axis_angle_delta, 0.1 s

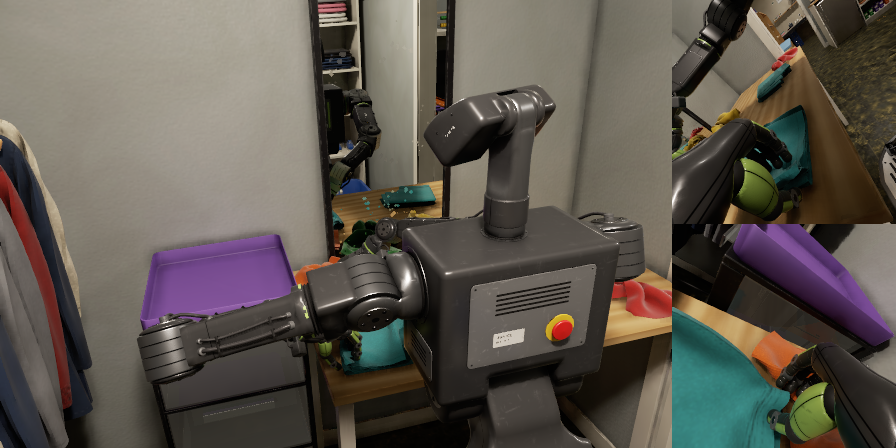R 589 126 828, 2 8 -100, 31 95 8, 27, tips 15 26 124, 21 67 125, 4 68 126, -13 68 121, -27 70 109. L 309 203 829, 6 -31 -95, -16 94 -31, 31, tips 15 -23 125, 21 -69 125, 4 -69 125, -13 -70 121, -27 -72 109. Base. Camera -626 400 1580, 90 -19 -40, -23 -97 -6

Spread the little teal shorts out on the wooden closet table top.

right position: -0.1 1.0 0.5; rotation: 0.39 -0.49 -0.78 0.6; gripper: 2.8; thumb: 0.0 -0.1 0.0; index: 0.0 0.2 0.0; middle: 0.0 0.0 0.0; ring: 0.0 0.2 0.0; little: 0.0 0.2 0.0
left position: -0.1 1.8 0.2; rotation: 0.43 0.55 0.71 0.7; gripper: 3.1; thumb: 0.0 0.0 -0.1; index: 0.0 0.0 0.0; middle: 0.0 -0.1 0.0; ring: 0.0 -0.2 0.0; little: 0.0 0.0 0.0
